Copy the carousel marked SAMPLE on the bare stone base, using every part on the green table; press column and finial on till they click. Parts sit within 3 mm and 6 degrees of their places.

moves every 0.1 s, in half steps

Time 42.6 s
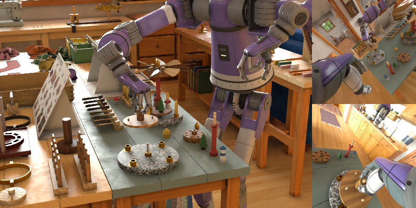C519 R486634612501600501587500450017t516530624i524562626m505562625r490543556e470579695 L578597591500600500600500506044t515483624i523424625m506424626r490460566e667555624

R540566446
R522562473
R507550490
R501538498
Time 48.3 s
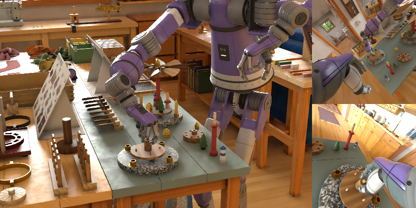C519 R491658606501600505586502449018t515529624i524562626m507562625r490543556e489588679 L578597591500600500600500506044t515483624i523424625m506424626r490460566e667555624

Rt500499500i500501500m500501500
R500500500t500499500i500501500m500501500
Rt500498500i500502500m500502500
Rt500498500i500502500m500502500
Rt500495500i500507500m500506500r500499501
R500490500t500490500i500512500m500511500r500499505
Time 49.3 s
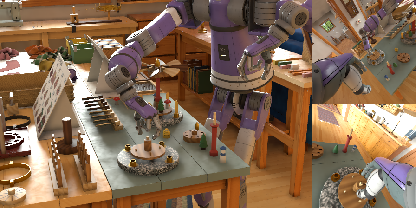C519 R491650607501600505586502448046t515517624i524577626m507577625r490540565e484587682 L578597591500600500600500506044t515483624i523424625m506424626r490460566e667555624

R485440533r500500502e443482551
R471440562500498500500e427482576
R457446593e422486601
R448460612498498499500e428492617
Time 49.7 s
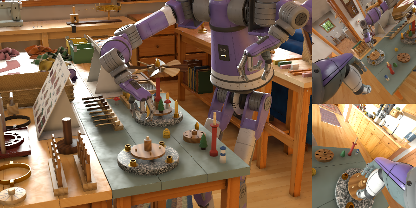C519 R484638621500600504586502449046t515516624i524577626m507577625r490540566e470584697 L578597591500600500600500506044t515483624i523424625m506424626r490460566e667555624

R443468619498498499500e443490619
R443478619501496498500e457490612
R441480618501496498500e467486608
R439484617501496498500e477486606
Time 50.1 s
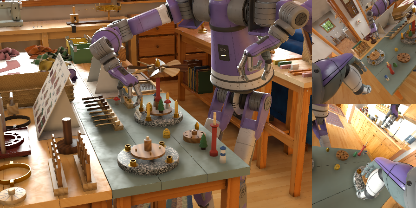C519 R471633646500600503587502451046t515516624i524577626m507577625r490540566e460581722 L578597591500600500600500506044t515483624i523424625m506424626r490460566e667555624

R436484618499496497500e485482603
R437490616499496497500e493480596
R433492616500496500500e499478592
R434494619500496500500e503476588
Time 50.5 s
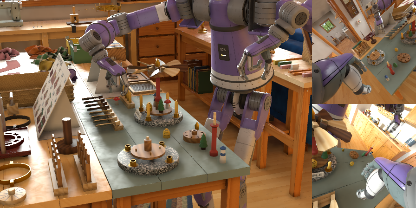C519 R458631670500600502588501453046t515516624i524577626m507577625r490540566e458577743 L578597591500600500600500506044t515483624i523424625m506424626r490460566e667555624

R436498618500496500500e507476580
R444498622500496500500
R456504627500496500500
R475508630500496500500
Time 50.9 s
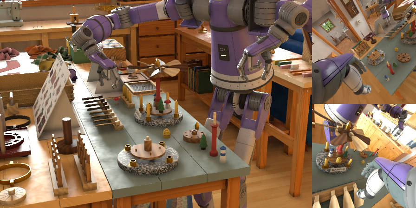C519 R447631696500600501590500456046t515516624i524577626m507577625r490540566e461571761 L578597591500600500600500506044t515483624i523424625m506424626r490460566e667555624

R492512631500496500500
R511518629
R526522625501498498500
R540526622501496498500
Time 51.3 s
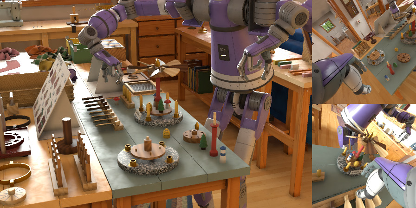C519 R450635723500600501590500457046t515516624i524577626m507577625r490540566e468562779 L578597591500600500600500506044t515483624i523424625m506424626r490460566e667555624

R551530618
R555538614498498499500
R552546606e538454537
R543552588e523478522
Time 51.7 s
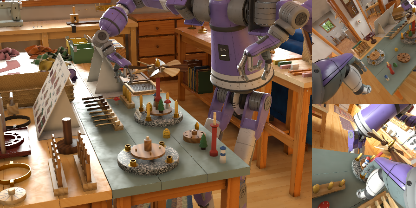C519 R461644746500600500591500459046t515516624i524577626m507577625r490540566e477550790 L578597591500600500600500506044t515483624i523424625m506424626r490460566e667555624

R530552558
R518548533
R508542515
R502526505
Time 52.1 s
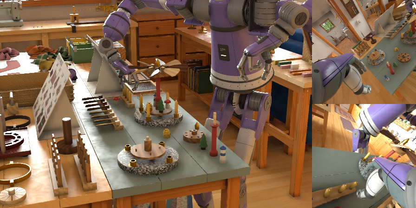C519 R465653752501600500591499459046t515516624i524577626m507577625r490540566e477550790 L578597591500600500600500506044t515483624i523424625m506424626r490460566e667555624

R500510500
hold
hold
hold
R503514508t500504500i500494499m500496500
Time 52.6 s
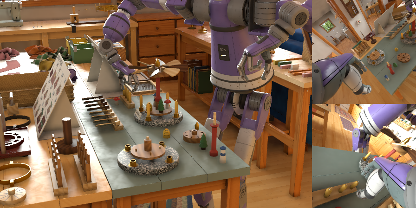C519 R464654752501600500591499459046t515517624i524577626m507577625r490540566e477551790 L578597591500600500600500506044t515483624i523424625m506424626r490460566e667555624

R504528515t500505500i500493499m500495500
R505538513m500495500
R505542509t500504500i500496500m500495500
R502538505t500504500i500497500m500495500
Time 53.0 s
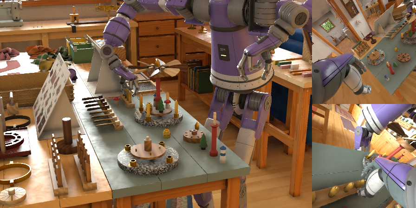C519 R466662755501600500591499459033t516522624i524569625m507571625r490540566e475555788 L578597591500600500600500506044t515483624i523424625m506424626r490460566e667555624

R502528501
R500514500
Rt500508498i499496499m500496498r500500498
Rt500501500i499500500m500499500r499500500
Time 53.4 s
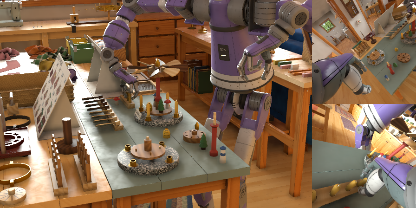C519 R465665755501600500591499459024t516528624i523566625m507566624r490540565e474557787 L578597591500600500600500506044t515483624i523424625m506424626r490460566e667555624

Rt500506499i500498500m500497499r500500499
Rt499499501i501500501m500499501r500500501
R500500500500498500500t499502501i501497501m500496501
Rt500502501i500496501m500496501
Rt500504500i500494500m500495500
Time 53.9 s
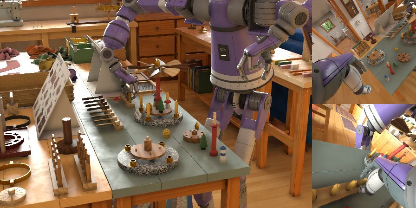C519 R466665755501600500591499460019t515529625i524564626m507563626r490540566e474557787 L578597591500600500600500506044t515483624i523424625m506424626r490460566e667555624

Rt500506500i500493500m500494500
Rt500505500i500493500m500494500
Rt500505500i500493500m500494500
Rt500500499i500493499m500499499
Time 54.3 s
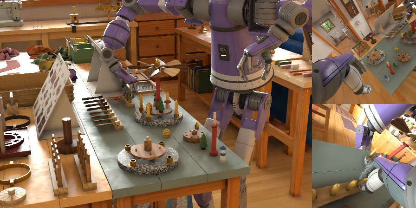C519 R465665755501600500591499460008t515534625i524556626m507557626r490540566e474557787 L578597591500600500600500506044t515483624i523424625m506424626r490460566e667555624

Rt500506498i499497498m499497498
R500500500t501513496i498496498m499495497r500500498
Rt502515496m499494498r500500497
R500496500t502513496i499495498
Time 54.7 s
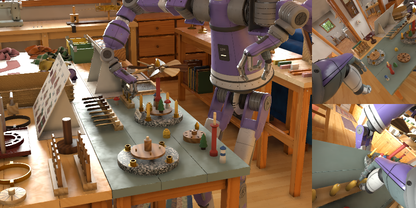C519 R466665755501600500591499460005t515536624i524555626m506557625r490540564e474557787 L578597591500600500600500506044t515483624i523424625m506424626r490460566e667555624

R500484500t501511496m500493497r500500497
R499472497r500500497
R497462492
R495458482r500501497
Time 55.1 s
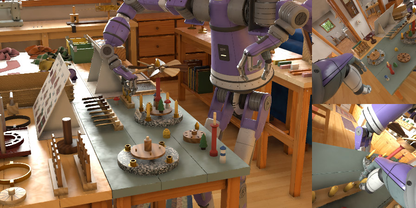C519 R465659754500600500591500460005t515536624i524555625m506556626r490540561e475554788 L578597591500600500600500506044t515483624i523424625m506424626r490460566e667555624

R485460451500502500500
R474466418
R468478393500504500500t500511497r500501498
R464484382500506500500
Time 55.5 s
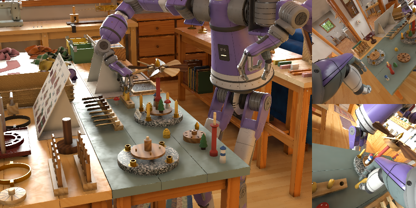C519 R461652740500600500591500458005t515536624i524555625m506556626r490541558e473556786 L578597591500600500600500506044t515483624i523424625m506424626r490460566e667555624

R464488373500508500500
R470490376500508500500r500501498
R478488371500508500500
R489484371500508500500e468542432
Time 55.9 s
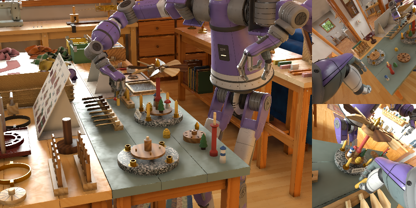C519 R455650713501600500588499453005t515536624i524555625m506556626r490543556e466568775 L578597591500600500600500506044t515483624i523424625m506424626r490460566e667555624

R501482375500508500500t500512496
R510480374497508501500t500511496
R521476375497508501500
R528474378499508502500t500512496
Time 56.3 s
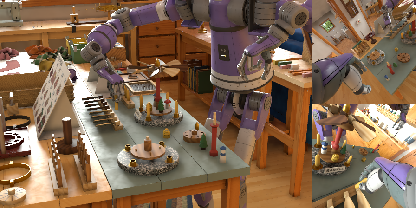C519 R456646687501600500585499448005t515536624i524555625m506556626r490543555e461575759 L578597591500600500600500506044t515483624i523424625m506424626r490460566e667555624

R536472380500510500500
R543474383500510500500e488510422
R549474386498508499500
R552476383497508501500t500513496i498494498m500492496
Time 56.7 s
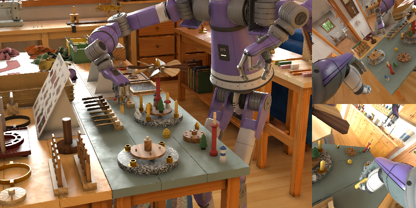C519 R465640662501600500582499443005t515536624i524555625m506556626r490543555e458578743 L578597591500600500600500506044t515483624i523424625m506424626r490460566e667555624

R557482383498510499500t500514495i498493498
R558484384500510500500t500515495m499491496e506508406
R561490387499508502500t500516494i498493497m499491495e512504402
R564498391497506501500e520506404
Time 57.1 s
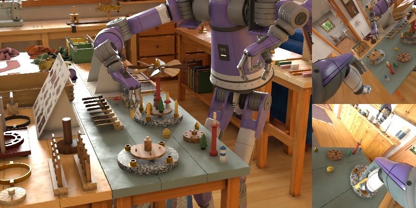C519 R477637637501600500578500438004t515536624i524554625m506556625r490543555e460580722 L578597591500600500600500506044t515483624i523424625m506424626r490460566e667555624

R569504393498506499500e528510403
R574510393498506499500e537510400
R577518397499506502500e545512402
R577524401499506502500e555512404
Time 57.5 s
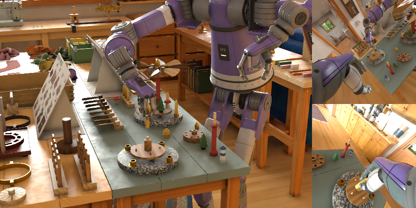C519 R492638615501600500575499434004t515536624i523555625m506556625r490543555e467582702 L578597591500600500600500506044t515483624i523424625m506424626r490460566e667555624

R575536405e568516406
R571540409e577516410
R554546432497500501500e571518434
R535550457
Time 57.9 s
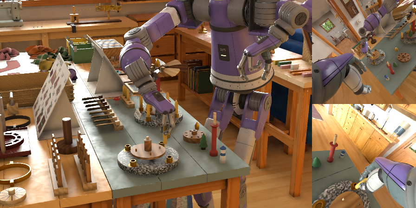C519 R507647597501600500575499433004t515536624i523555625m506556625r490543555e483586683 L578597591500600500600500506044t515483624i523424625m506424626r490460566e667555624

R516544479
R508540493
R501520498
R498508499
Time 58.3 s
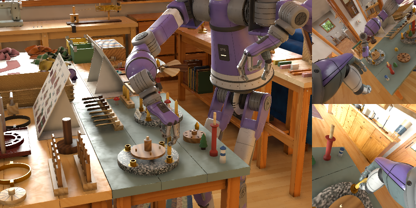C519 R509654594501600500574499433004t515536624i523555625m506556625r490543555e489589680 L578597591500600500600500506044t515483624i523424625m506424626r490460566e667555624

hold
R500500500
hold
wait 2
R500504500496500498500
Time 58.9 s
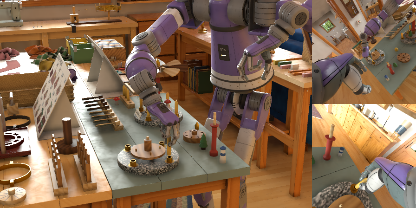C519 R509654594501600499574499433004t515536624i523555625m506556625r490543555e489589679 L578597591500600500600500506044t515483624i523424625m506424626r490460566e667555624

R502508501495500497500
R501508503
R499506502
R500508500
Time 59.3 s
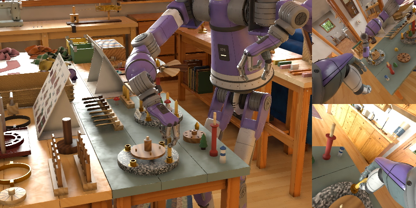C519 R509656594502600497574497433004t515536624i523555625m506556625r490543555e489590681 L578597591500600500600500506044t515483624i523424625m506424626r490460566e667555624

R500508500
R500506500
R500504500
R500508500
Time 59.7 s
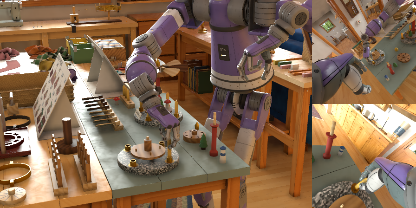C519 R509657594502600497574497433004t515536624i523555625m506556625r490543555e490591680 L578597591500600500600500506044t515483624i523424625m506424626r490460566e667555624

R500510500
R500512500
R500510500
R500510500
